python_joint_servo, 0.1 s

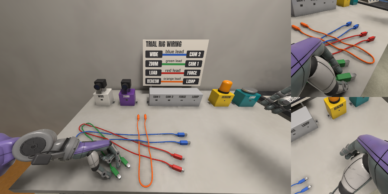R joints 124 89 -54 113 -77 98 -90, 419 -344 242, 5 66 -75, 61 -62 -50, 96, tips 15 -12 123, 21 106 124, 4 106 125, -13 107 122. L joints 103 79 -90 131 110 -34 8, 353 110 16, -39 -51 -77, -79 61 0, 10, tips 15 -29 125, 15 -64 125, 6 -44 74, -10 -40 66. Torso joints 328. Base. Camera 203 1 391, 85 1 -52, 1 -100 0
right.servo_j([2.164, 1.547, -0.949, 1.967, -1.352, 1.710, -1.576])
right.gripper.move(0.096)
right.move_thumb(0.015, -0.012, 0.123)
right.move_index(0.021, 0.106, 0.124)
right.move_middle(0.004, 0.106, 0.125)
right.move_ring(-0.013, 0.107, 0.122)
left.servo_j([1.794, 1.375, -1.562, 2.292, 1.915, -0.585, 0.143])
left.gripper.move(0.010)
left.move_thumb(0.015, -0.029, 0.125)
left.move_index(0.015, -0.064, 0.125)
left.move_middle(0.006, -0.044, 0.074)
left.move_ring(-0.010, -0.040, 0.066)
torso.move(0.328)
base.move(0.000, 0.000, 0.000)

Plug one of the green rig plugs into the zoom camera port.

left.servo_j([1.797, 1.369, -1.562, 2.286, 1.915, -0.594, 0.145])
left.move_thumb(0.014, -0.029, 0.124)
left.move_middle(0.006, -0.043, 0.075)
